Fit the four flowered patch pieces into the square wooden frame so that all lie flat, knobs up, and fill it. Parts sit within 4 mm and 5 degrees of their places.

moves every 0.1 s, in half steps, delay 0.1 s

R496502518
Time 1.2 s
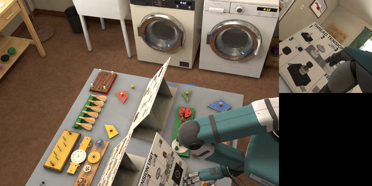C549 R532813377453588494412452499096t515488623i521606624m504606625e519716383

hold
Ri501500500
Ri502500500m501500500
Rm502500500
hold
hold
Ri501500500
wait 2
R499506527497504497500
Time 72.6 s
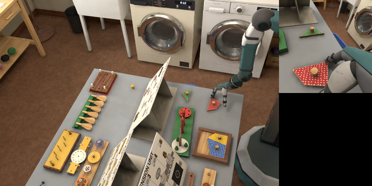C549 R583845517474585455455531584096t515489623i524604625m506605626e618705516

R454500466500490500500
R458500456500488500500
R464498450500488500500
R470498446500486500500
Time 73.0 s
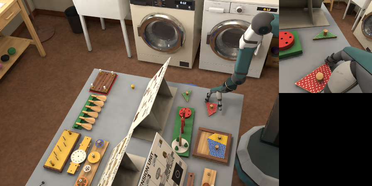C549 R574845510478585453449531580096t515489623i524604625m506605626e616706510

R477500442500486500500
R486500441499486502500
R493500439499486502500
R499500441500488500500
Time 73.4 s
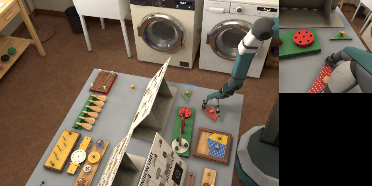C549 R569845498482585451441530575096t515489623i524604625m506605626e614706502

R505500447500490500500
R507490458500492500500
R509474473500494500500
R520466471500494500500
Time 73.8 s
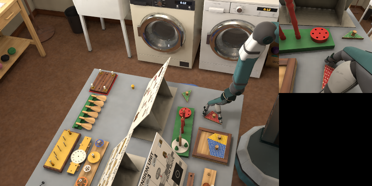C549 R570844487486585450435530570096t515489623i524604625m506605626e614706495

R536466449500490500500
R548476432500484500500
R552486425500482500500
R547494433500484500500
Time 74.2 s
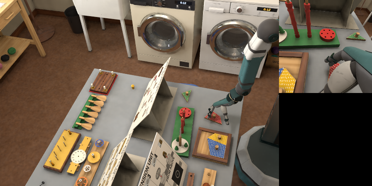C549 R577838477490585449429530564096t515489623i524604625m506605626e616698488

R536500449500488500500
R522502465500492500500
hold
hold
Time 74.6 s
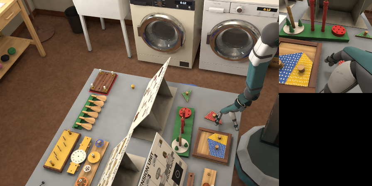C549 R585837467495585448424530557096t515489623i524604625m506605626e617697480

hold
R501500498
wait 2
R501500498
R501500498500500500500
hold
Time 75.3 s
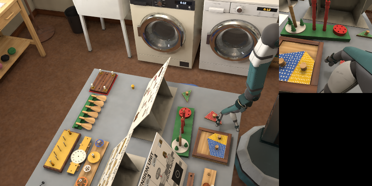C549 R586837466495585448423530557096t515489623i524604625m506605626e617697480

hold
R509500511500502500500
R516504522500506500500
R511516516
R506530506
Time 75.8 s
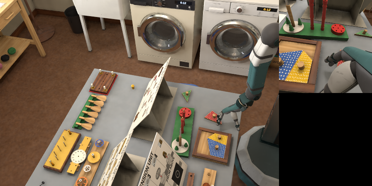C549 R587838468494585448424530558096t515489623i524604625m506605626e617698481

R502536501
R499532502
R504518508500502500500
R510504516500504500500
